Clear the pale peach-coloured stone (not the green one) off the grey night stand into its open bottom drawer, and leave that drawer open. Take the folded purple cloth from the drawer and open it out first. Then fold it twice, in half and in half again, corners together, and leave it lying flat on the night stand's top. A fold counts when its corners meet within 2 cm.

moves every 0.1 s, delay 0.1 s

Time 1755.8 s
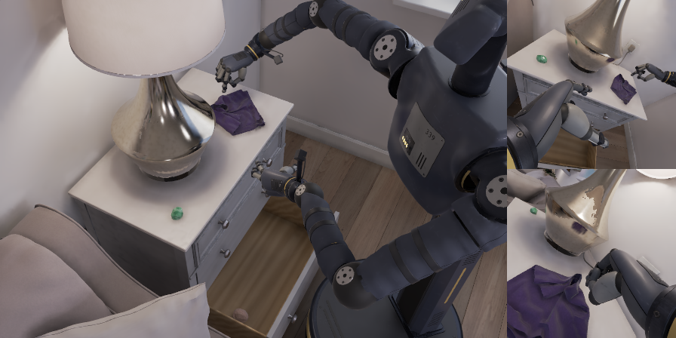C549 R480794591464590478422457454000t525548582i517552626m506544580r490540569l476538566e554709574 L520786497518547586598483488096t515512623i524394624m506394625r490460566l479461559e554741377

Rt498498499i500497499m500500495l502501495
Ri500497499 L500502500
Rt499499499e503499503 L500505500e500505500
R501499500t499500499r500500499e505499504 L500508500e499508500
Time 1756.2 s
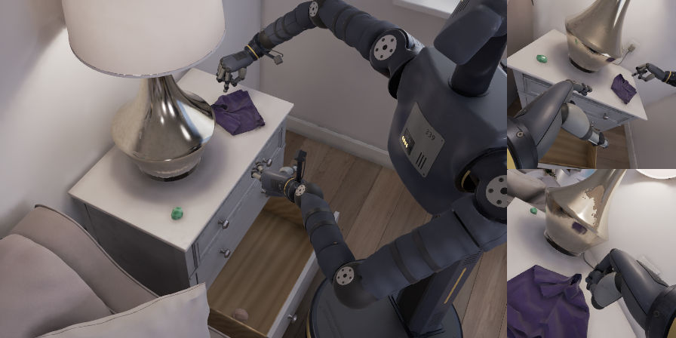C549 R480794591464591478422458454000t522544581i517548624m506544574r490540567l478539560e554709574 L520786497518547586598483488096t515512623i524394624m506394625r490460566l479461559e554742377

Re506499505 L500510500e499511500
R500498500t499500500e507500505 L500512500e500513500
Re509502506 L501516499e500516500
Re510503506 L500518499e500518500
